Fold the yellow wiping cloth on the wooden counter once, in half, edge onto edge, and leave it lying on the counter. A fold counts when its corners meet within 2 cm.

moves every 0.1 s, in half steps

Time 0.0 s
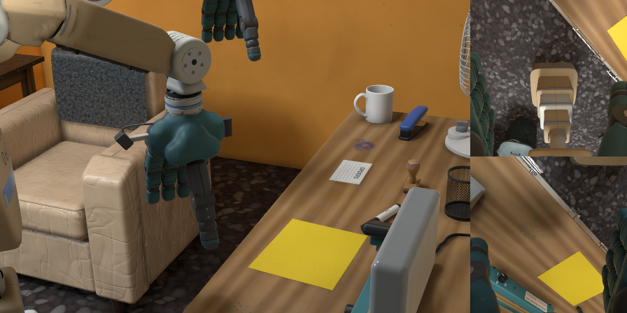C524 R472649525500600500465500594157t500404681i543593684m514593684r486593684l457593684e405550485 L494611655499600500535501406156t500597680i543407683m514407683r486407683l457407683e415571649

R495496498 L487502500
R495492498 L485498501e503504501
R496482500e506480517 L485488501e499488498
R493470499e505466518 L484472499e500478500
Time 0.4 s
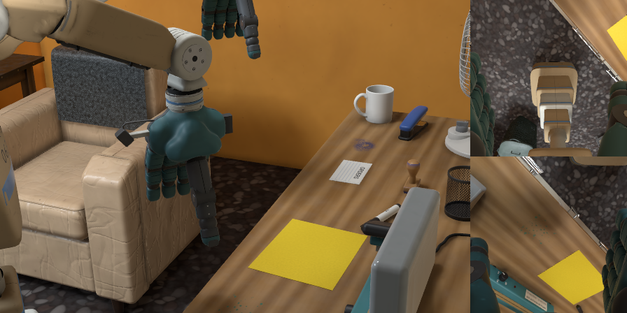C524 R473646525500600501465499594157t500404681i543593684m514593684r486593684l457593684e405548485 L494609655499600500535501406156t500597680i543407683m514407683r486407683l457407683e415569649

R493458499e506452520 L485462501499500498500e504476503
R493448499e505446522 L485452501e509480509
R496442500e502444521 L485446501e507480510
R496444500e504446521 L485448501502500499500e505472504
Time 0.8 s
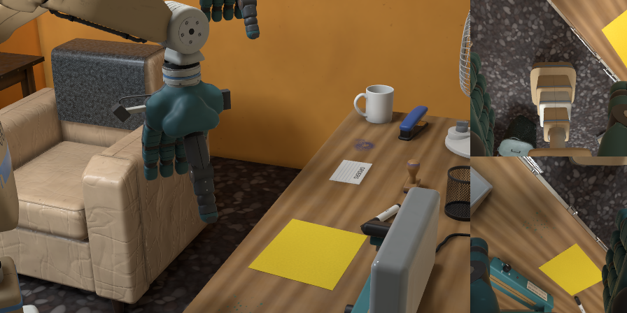C524 R472635525500600501465499594157t500404681i543593684m514593684r486593684l457593684e404538486 L494597655500600500535500406156t500597680i543407683m514407683r486407683l457407683e415562650

R495452498e507448519 L485454501e503466501
R495454498e507448519 L484456499500500500500e503466501
R495450498e506448520 L484452499e501464502
R494452501e507448519 L485454501e503464501
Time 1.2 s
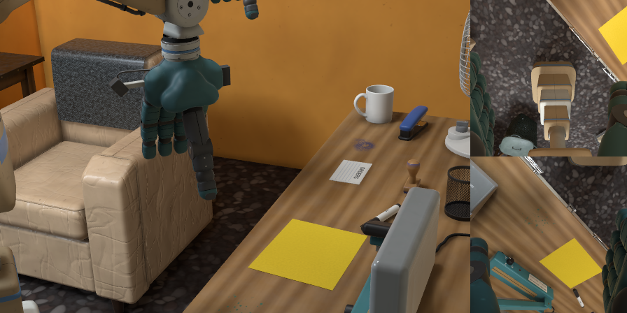C524 R472625524500600501465499594157t500404681i543593684m514593684r486593684l457593684e404528486 L494587655501600501535500406156t500597680i543407683m514407683r486407683l457407683e415551650

R494454501e508448520 L485456501e503466501
R494452501e507448519 L485454501e503464501
R495450498e507450519 L485454501500500500500e503464501
R495452498e509450518 L485456501e503466501
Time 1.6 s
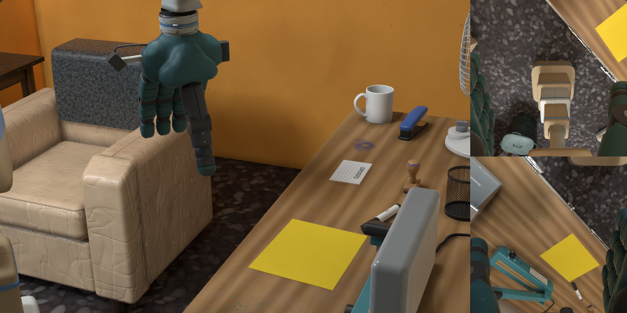C524 R472615525500600501465499594157t500404681i543593684m514593684r486593684l457593684e404517487 L494576655501600501535500406156t500597680i543407683m514407683r486407683l457407683e414541650

R493458499e510450520 L485462501e505470502
R493466499e513452520 L487470500e500460496
R494478501e512468519 L487482500e499472494
Le501500497
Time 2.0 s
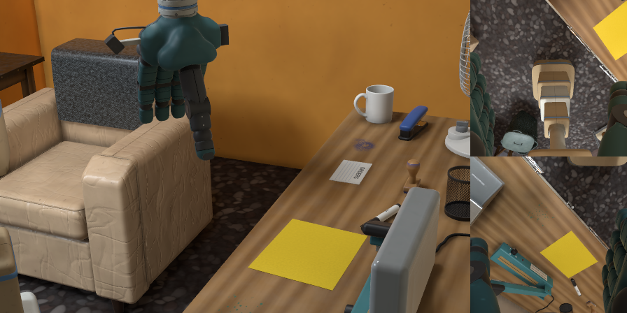C524 R472610525500600501465499594157t500404681i543593684m514593684r486593684l457593684e405508488 L494570655501600501535500406156t500597680i543407683m514407683r486407683l457407683e414531648

hold
hold
hold
hold
hold
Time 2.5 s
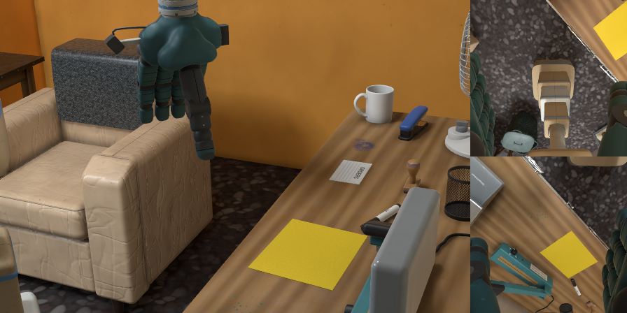C524 R472610525500600500465499594157t500404681i543593684m514593684r486593684l457593684e405508488 L494571655501600501535501406156t500597680i543407683m514407683r486407683l457407683e414531648

R495496503502500499500
R495500512508498498500
R496504522515496499500
R498506530521496498500
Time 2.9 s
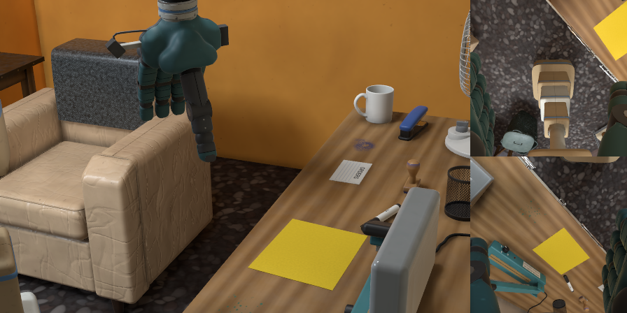C524 R473611529500600508464492593157t500404681i543593684m514593684r486593684l457593684e405510486 L494570655501600501535500406156t500597680i543407683m514407683r486407683l457407683e415533649

R499508541528496497500 Le498500496
R500506552536494495500 L482502500e497496495
R503502559541494492500 Le502506499
R506496564546496490500
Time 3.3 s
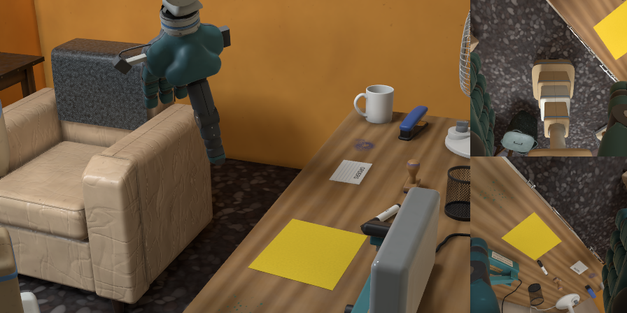C524 R475613541504594535459469586157t500404681i543593684m514593684r486593684l457593684e406516479 L494570655501600501535500406156t500597680i543407683m514407683r486407683l457407683e414531648

R511488569550500488500
R518478570554502486500
R524470564554506483500
R529462557555510481500
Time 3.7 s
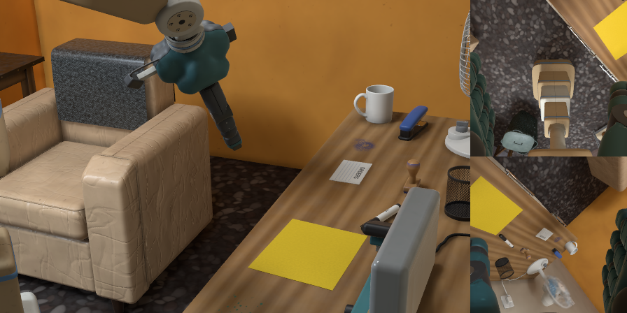C524 R482608557515572568456443570157t500404681i543593684m514593684r486593684l457593684e407528468 L494571655500600501535500406156t500597680i543407683m514407683r486407683l457407683e414531649

R534456545557516480500
R540454529555522481500e503596449
R546454515551526481500e500594455
R548462498545532483500e497600459
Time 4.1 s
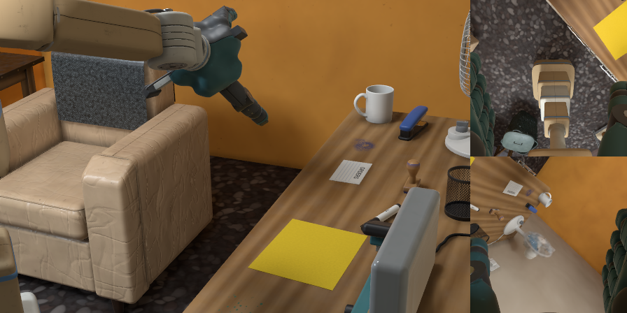C524 R494599564536539585458426552157t500404681i543593684m514593684r486593684l457593684e408546458 L494570655501600501535501406156t500597680i543407683m514407683r486407683l457407683e414532649

R548472484543536487500e493610461
R546484472537538492500e493616468
R542500463531540500500e491616478
R535516459527540504500e487614484 Le505514502
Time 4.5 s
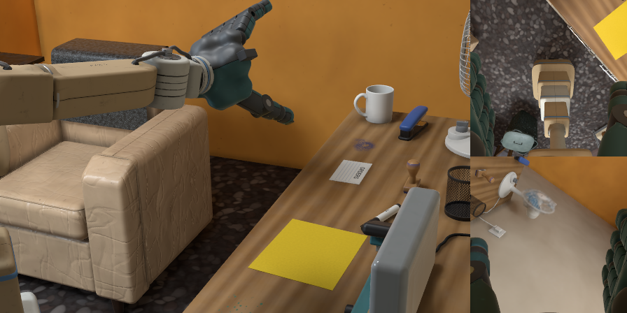C524 R506599558561517577469415543157t500404681i543593684m514593684r486593684l457593684e406569451 L494570655500600501535500406156t500597680i543407683m514407683r486407683l457407683e414531648

R526534459521538510500e486610491
R517548462514534515500
R505558470510528520500
R494566479506522521500
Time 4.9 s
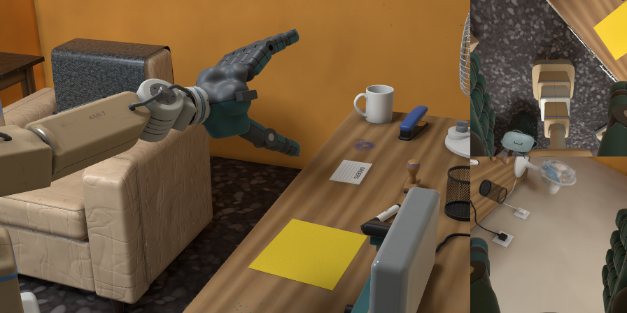C524 R512611551576518563490408538157t500404681i543593684m514593684r486593684l457593684e403592451 L494571655500600501535501406156t500597680i543407683m514407683r486407683l457407683e414532649

R485568488504516525500
R476566497502512526500
R470564507501508524500
R468558512500504522500
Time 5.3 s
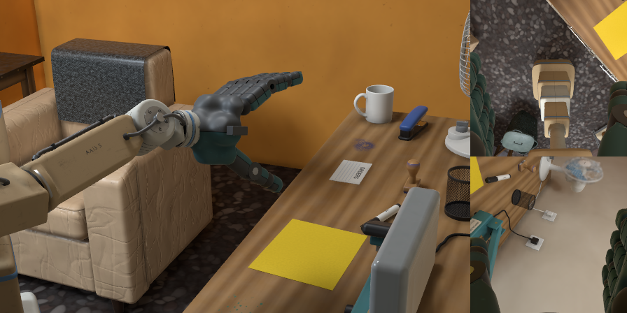C524 R507628551577530557510407536157t500404681i543593684m514593684r486593684l457593684e399609454 L494570655501600501535501406156t500597680i543407683m514407683r486407683l457407683e414532649

R468550516500500522500
R469540518501498520500
R471532517501496515500
R476524515499496512500
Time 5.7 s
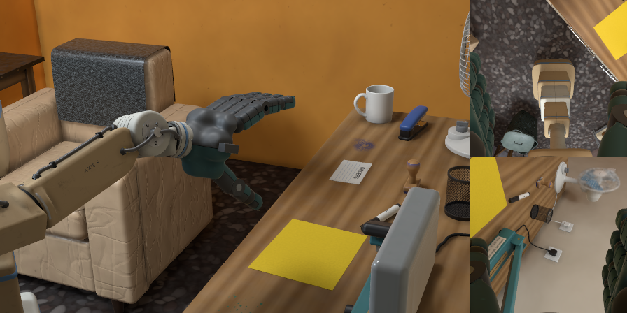C524 R502637555571539558521409535157t500404681i543593684m514593684r486593684l457593684e396620458 L494571655500600501535501406156t500597680i543407683m514407683r486407683l457407683e414532649

R480514510498496510500
R488504506
hold
R496496502501500502500
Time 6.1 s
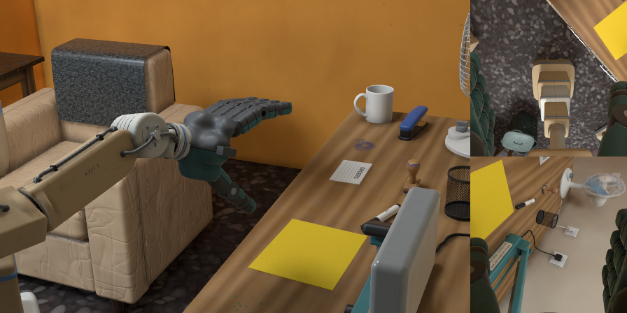C524 R500639556569542559524410536157t500404681i543593684m514593684r486593684l457593684e396622459 L494571655500600501535501406156t500597680i543407683m514407683r486407683l457407683e414532649

hold
hold
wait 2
R496494500
R493492499
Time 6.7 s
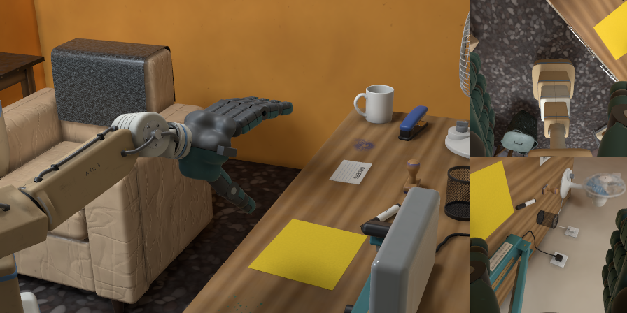C524 R500639556569542559524410536157t500404681i543593684m514593684r486593684l457593684e396622459 L494571655500600501535501406156t500597680i543407683m514407683r486407683l457407683e414532649

R491492500
hold
hold
hold
R502496504494500505500t500504500i500496500m500496500r500496500l500496500
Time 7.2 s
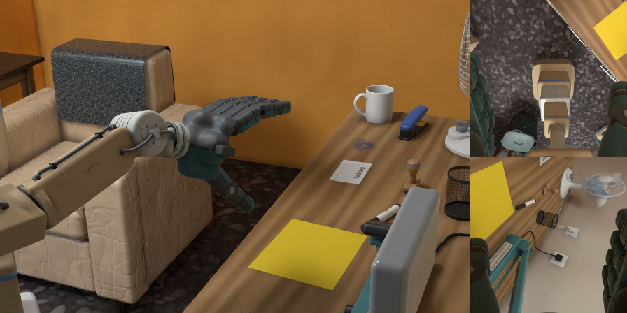C524 R499639556569542559524410536157t500404681i543593684m514593684r486593684l457593684e396621458 L494571655500600501535501406156t500597680i543407683m514407683r486407683l457407683e414532649

R508498507488498511500t500510500i500490500m500490500r500490500l500490500
R512498510486496512500t500511500i500488500m500488500r500488500l500488500
R514502511484496513500t500510499i500489499m500489499r500489499l500489499
R515504512482496514500t500509499i500489500m500489500r500489500l500489500
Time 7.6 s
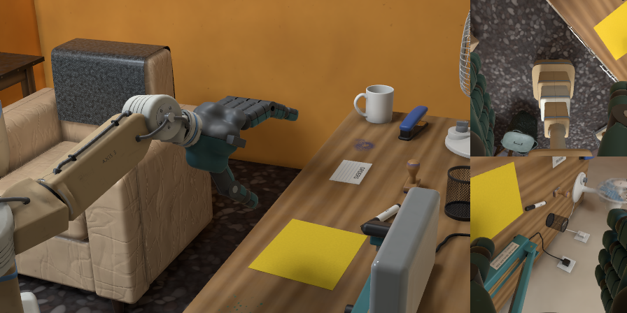C524 R502640558564552557530415544144t500413681i543582684m514582684r486582684l457582684e404623463 L494571655501600501535501406156t500597680i543407683m514407683r486407683l457407683e414532649

R516506514483496515500t500510499i500489500m500489500r500489500l500489500
R521508514483498515500t500510499i500488500m500488500r500488500l500488500
R523512515483498515500t500511500i500489500m500489500r500489500l500489500
R524516517481496516500t500511500i500489500m500489500r500489500l500489500
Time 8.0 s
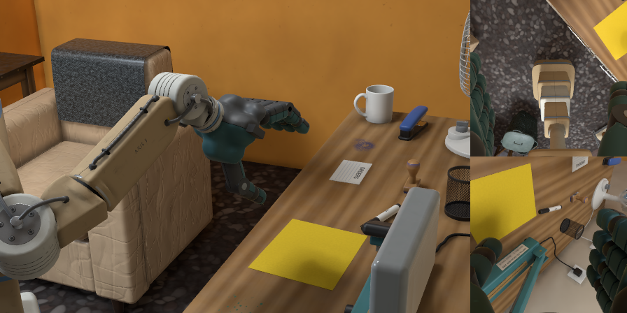C524 R507643561554567550539427556116t500425680i543567684m514567684r486567684l457567684e416631476 L494570655501600501535501406156t500597680i543407683m514407683r486407683l457407683e414532649

R525518519481496516500t500512500i500488500m500488500r500488500l500488500
R526522520481498516500t500511500i500489500m500489500r500489500l500489500
R526526520481498516500t500511500i500489500m500489500r500489500l500489500
R526528520480496517500t500511500i500488500m500488500r500488500l500488500
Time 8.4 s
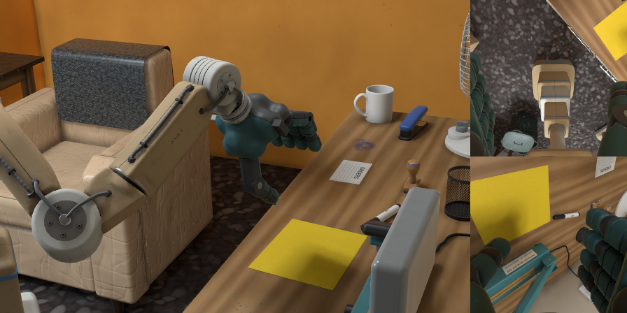C524 R514650565543580542545441567092t500437681i543554684m514554684r486554684l457554684e427636494 L494570655501600501535501406156t500597680i543407683m514407683r486407683l457407683e414532649

R525528519480496517500t500511500i500488500m500488500r500488500l500488500
R525530519481496516500t500511500i500488500m500488500r500488500l500488500
R524532517480498515500t500512500i500488500m500488500r500488500l500488500
R523532518480498515500t500512500i500494500m500494500r500494500l500494500
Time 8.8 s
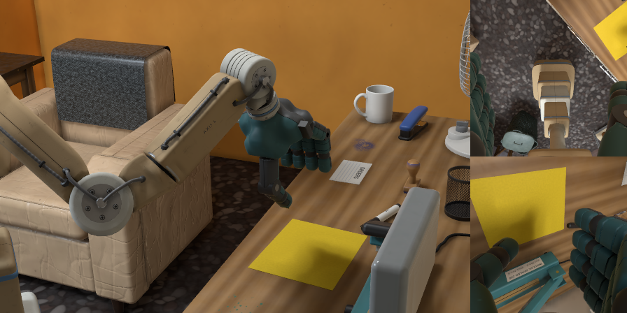C524 R520658569530590531549458576067t500448681i543540684m514540684r486540684l457540684e436636512 L494570655501600501535501406156t500597680i543407683m514407683r486407683l457407683e414532649

R520532517480496515500t500512500i500494500m500494500r500494500l500494500
R518532513480496515500t500512500i500496500m500496500r500496500l500496500
R517532511480498515500t500502499i500497499m500497499r500497499l500497499
R515530512482498514500t500508498i500494499m500494499r500494499l500494499
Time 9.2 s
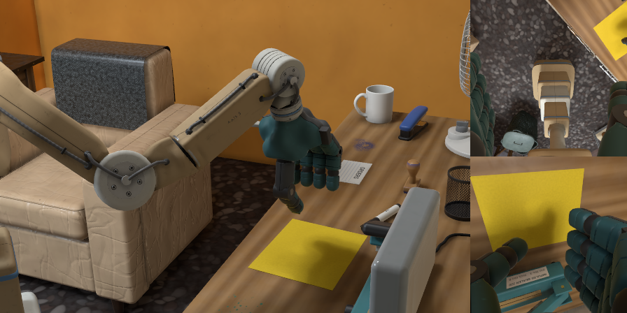C524 R524666572517597518551476583050t500459681i543535684m514535684r486535684l457535684e443632527 L494570655501600501535501406156t500597680i543407683m514407683r486407683l457407683e414531649

R513528511482498514500t500504500i500499500m500499500r500499500l500499500
R509524509484498513500t500506499i500498500m500498500r500498500l500498500
R506522508486496512500t500501500i500501500m500501500r500501500l500501500
R505518504485496510500t500501500i500501500m500501500r500501500l500501500
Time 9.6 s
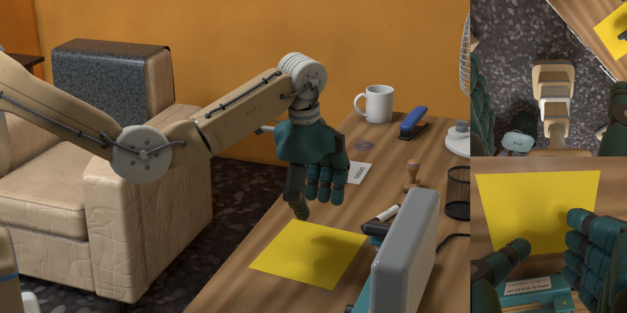C524 R527673574505600506550492586044t500463680i543532683m514532683r486532683l457532683e449626538 L494570655501600501535501406156t500597680i543407683m514407683r486407683l457407683e414531648

R503514505487498509500
R499504503491500505500
hold
R496494500
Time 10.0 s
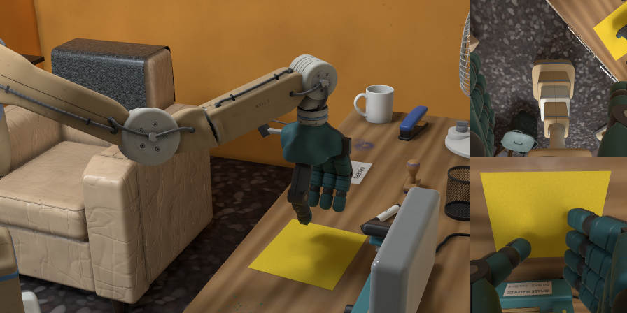C524 R528675575500600500549501587044t500463680i543533683m514533683r486533683l457533683e451621544 L494570655500600501535501406156t500597680i543407683m514407683r486407683l457407683e414531648

hold
R496500500 L479504499
R493518499
R488538499
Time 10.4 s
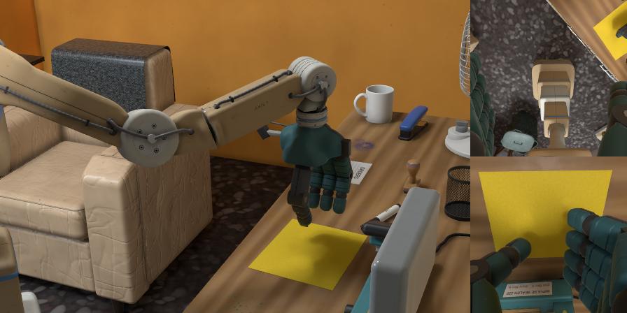C524 R528677574500600500550500587044t500463680i543533683m514533683r486533683l457533683e450622544 L494571655500600501535501406156t500597680i543407683m514407683r486407683l457407683e413530648

R487546497
R490542498500498500500
R490536498
R491532500
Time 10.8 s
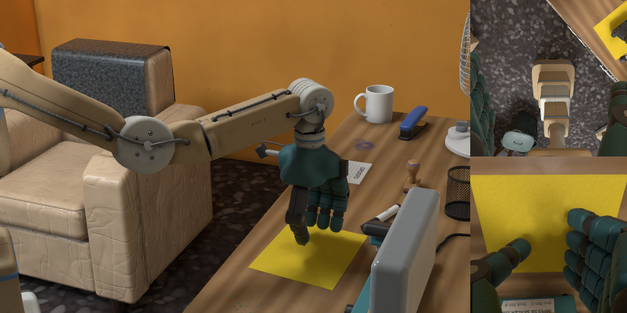C524 R527687574500600500549501587044t500463680i543533683m514533683r486533683l457533683e448625544 L494570655500600501535501406156t500597680i543407683m514407683r486407683l457407683e413530648

R493526499
R493518499
R494508501
R494500501
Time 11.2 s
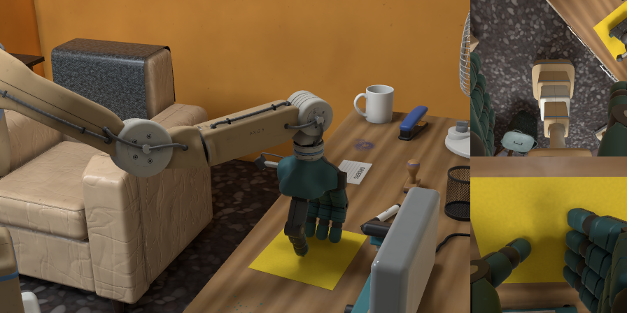C524 R526693574500600500549500587044t500463680i543533683m514533683r486533683l457533683e447626544 L494570655500600501535501406156t500597680i543407683m514407683r486407683l457407683e413530648

hold
hold
R496496500
R496500500
R496502500
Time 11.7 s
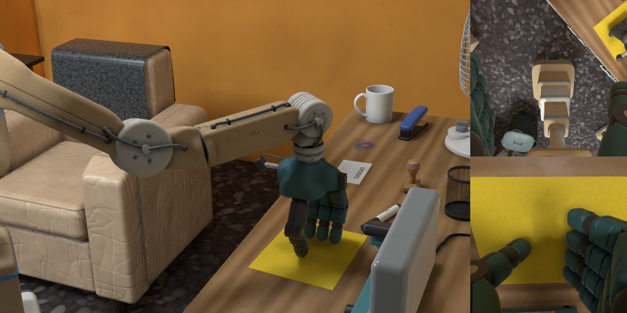C524 R526694574500600500549500587044t500463680i543533683m514533683r486533683l457533683e447626544 L494570655500600501535501406156t500597680i543407683m514407683r486407683l457407683e413530648

R494502501
R494502501
R494504501
R496504500
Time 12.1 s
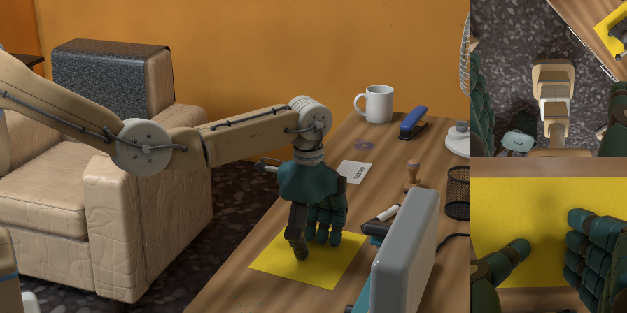C524 R526695574500600500549500587044t500463680i543533683m514533683r486533683l457533683e447626545 L494570655500600501535501406156t500597680i543407683m514407683r486407683l457407683e413530648

R496502500
R493502499
Rt500501501 L482504500
hold
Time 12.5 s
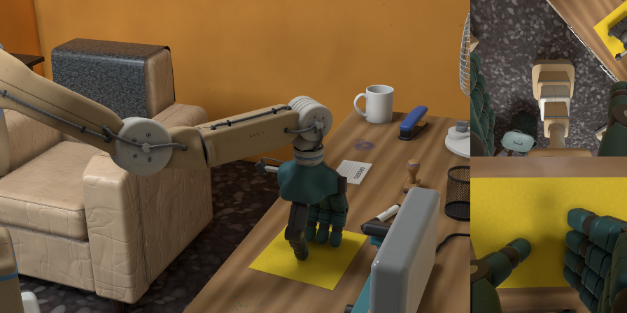C524 R526695574500600500549500587044t500463680i543533683m514533683r486533683l457533683e447626545 L494571655501600501535500406156t500597680i543407683m514407683r486407683l457407683e413529647

hold
hold
hold
R494504501
R494504501500500500500
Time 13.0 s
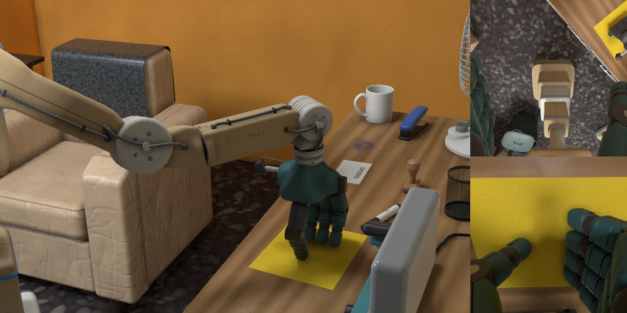C524 R526695574500600499549501587044t500464680i543533683m514533683r486533683l457533683e448626545 L493571655501600501535501406156t500597680i543407683m514407683r486407683l457407683e413529647

hold
hold
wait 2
R493502499501500502500
Rt500505500i500496500m500495500r500495500l500495500
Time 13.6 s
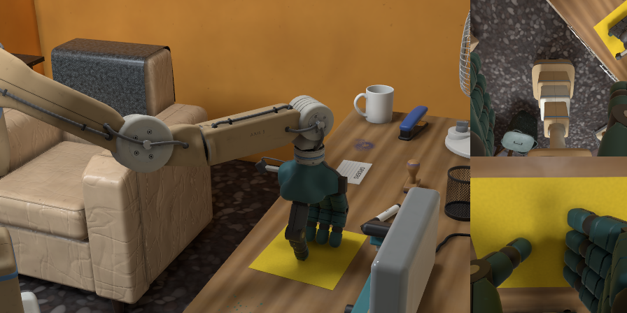C524 R526695574499600499549502587043t500464680i543533683m514533683r486533683l457533683e448625546 L493571655500600501535501406156t500597680i543407683m514407683r486407683l457407683e413529647

hold
R493502499t500505500i500496500
Rt500505500i500496500m500496500r500496500l500496500
Rt500505500i500496500m500496500r500496500l500496500
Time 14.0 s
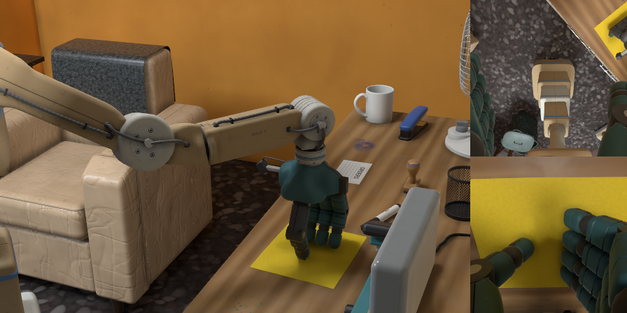C524 R526695574498600499549502587035t500468680i543528683m514528683r486528683l457528683e449624546 L493571655500600501535501406156t500597680i543407683m514407683r486407683l457407683e413529647

Rt500505500i500496500m500496500r500496500l500496500
R494504501t500505500i500496500m500496500r500496500l500496500
Rt500505500i500496500m500496500r500496500l500496500
Rt500505500i500496500m500496500r500496500l500496500
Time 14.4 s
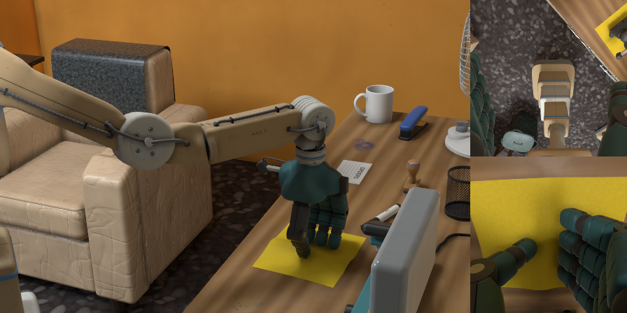C524 R526695574498600499549502587026t500472680i543524683m514524683r486524683l457524683e449624546 L493571655501600501535501406156t500597680i543407683m514407683r486407683l457407683e413529647

Rt500505500i500496500m500496500r500496500l500496500
R491502500i500496500m500496500r500496500l500496500
Rt500504500i500496500m500496500r500496500l500496500
Rt500504500i500496500m500496500r500496500l500496500
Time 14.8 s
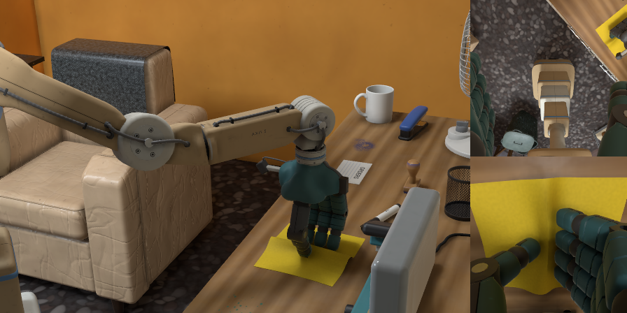C524 R526695574498600499549502587017t500476680i543519683m514519683r486519683l457519683e449624546 L494571655500600501535501406156t500597680i543407683m514407683r486407683l457407683e413529647

R491504500t500504500i500496500m500496500r500496500l500496500
Rt500504500i500496500m500496500r500496500l500496500
Rt500504500i500496500m500496500r500496500l500496500
Ri500496500m500496500r500496500l500496500
